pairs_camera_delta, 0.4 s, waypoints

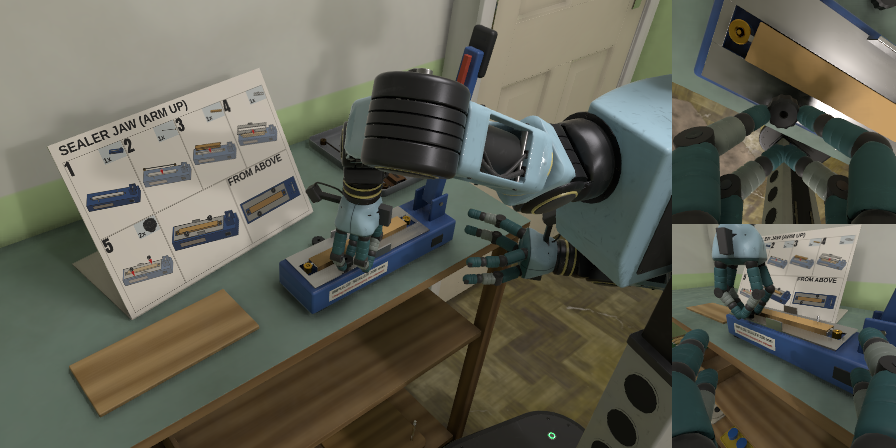R 234 37 1048, -98 -13 13, 18 -60 77, 112, tips 19 -66 131, 19 66 131, -19 66 131, -19 -66 131. L 35 61 1019, -4 79 61, 40 -55 73, 19, tips 18 17 130, 19 -18 131, -19 -5 130, -19 5 130. Base. Camera 757, 4 -79 -62

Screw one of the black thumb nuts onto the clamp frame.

R: position x=+0 y=+0 z=+0 rotation rx=+0.1 ry=+0.0 rz=+0.0 thumb thumb_x=+0 thumb_y=+0 thumb_z=+0 index index_x=+0 index_y=+0 index_z=+0 middle middle_x=+0 middle_y=+0 middle_z=+0 ring ring_x=+0 ring_y=+0 ring_z=+0 | L: position x=-2 y=+1 z=-2 rotation rx=-0.4 ry=+4.5 rz=+3.7 grip=-15 thumb thumb_x=+0 thumb_y=-25 thumb_z=-12 index index_x=+0 index_y=+36 index_z=-22 middle middle_x=+0 middle_y=+33 middle_z=-25 ring ring_x=+0 ring_y=-33 ring_z=-25 | base forward=+0 left=+0 turn_left=+0.0
